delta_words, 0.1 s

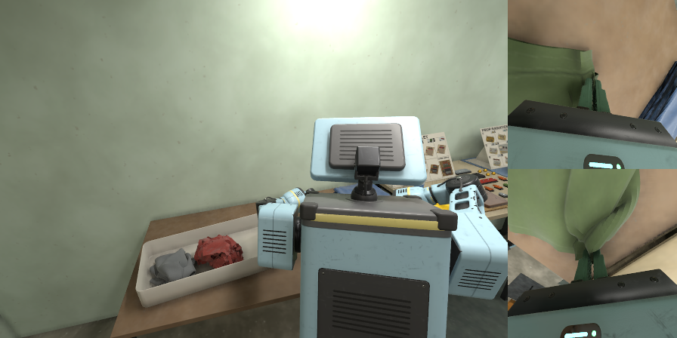R 509 864 936, -1 100 1, 29 0 96, 6. L 273 867 1234, 12 88 46, 77 -38 52, 4. Base. Camera 906, -4 40 92, 100 9 0

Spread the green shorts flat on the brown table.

R down 2 near 1 tipaway 0 close 1 L left 1 tipaway 0 close 2 B500500500
